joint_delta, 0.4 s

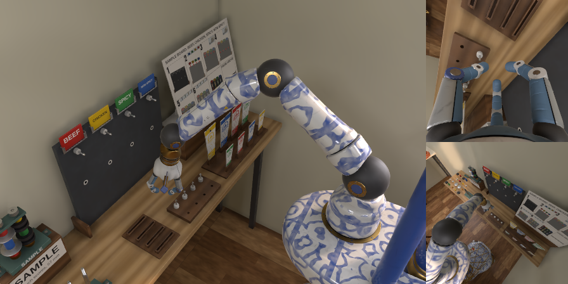R joints 10 51 33 89 133 -40 -132, 626 112 130, 23 -1 -97, 97 -4 23, 35, tips 0 -25 146, 22 13 147, -22 13 147. Torso joints 591. Base. Camera 38 791 1088, 39 -65 -65, -86 -51 0

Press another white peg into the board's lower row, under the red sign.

R534606533400550379394499t500501500i500500500m500500500
